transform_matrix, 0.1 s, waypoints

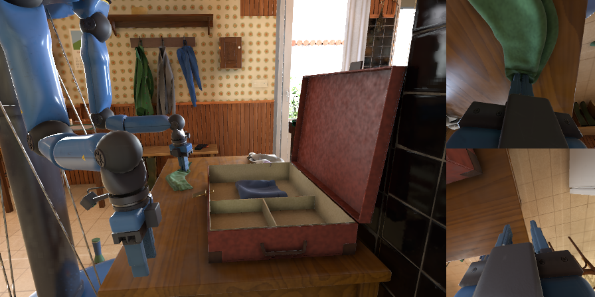R 381 -462 59, 9 0 -100, -5 -100 0, 40. L 392 225 20, 9 14 -99, -87 49 -1, 5. Base. Camera 519 -887 388, 5 97 -24, 100 -6 -2
right matrix: 0.994 -0.054 0.093 0.381 -0.054 -0.999 -0.004 -0.462 0.093 -0.001 -0.996 0.059; gripper: 0.040
left matrix: -0.485 -0.870 0.093 0.392 -0.859 0.494 0.137 0.225 -0.165 -0.013 -0.986 0.020; gripper: 0.005
base: 0.000 0.000 0.000

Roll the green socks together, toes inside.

right matrix: 0.994 -0.054 0.092 0.381 -0.054 -0.999 -0.005 -0.460 0.092 0.000 -0.996 0.060
left matrix: -0.493 -0.870 0.013 0.396 -0.870 0.494 0.016 0.233 -0.020 -0.004 -1.000 0.012; gripper: 0.000
base: 0.000 -0.001 0.000
